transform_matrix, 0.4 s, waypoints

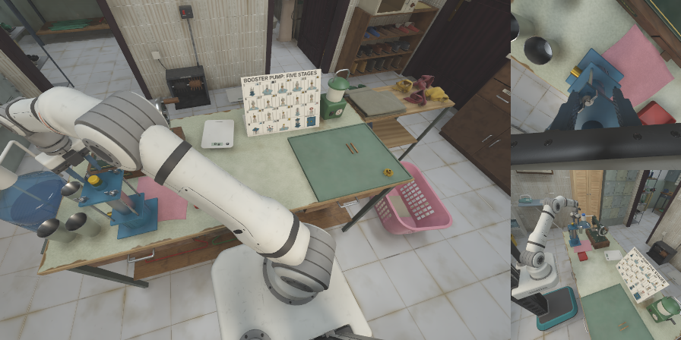R 504 528 275, 0 1 -100, 68 -74 0, 45. Base. Camera -5 129 801, 56 -17 -81, -30 -96 0
matrix: 0.736 0.677 0.003 0.504 0.677 -0.736 0.005 0.528 0.006 -0.002 -1.000 0.275; gripper: 0.045
base: 0.000 0.000 0.000

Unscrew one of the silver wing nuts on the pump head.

matrix: 0.734 0.679 0.002 0.501 0.679 -0.734 0.003 0.498 0.004 -0.001 -1.000 0.276
base: 0.001 0.000 0.000
